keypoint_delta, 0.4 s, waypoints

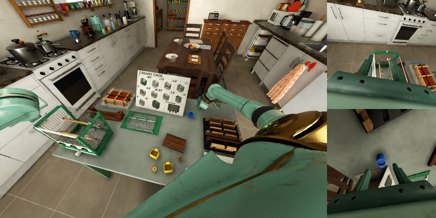R 241 598 543, -31 94 14, -40 0 -92, 62. L -533 321 277, -73 57 38, 46 -1 89, 50. Base. Head -33 47. Camera 695, 0 74 68, 100 0 0

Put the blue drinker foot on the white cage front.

R489543506495499493499499513 L500500500 B500500500
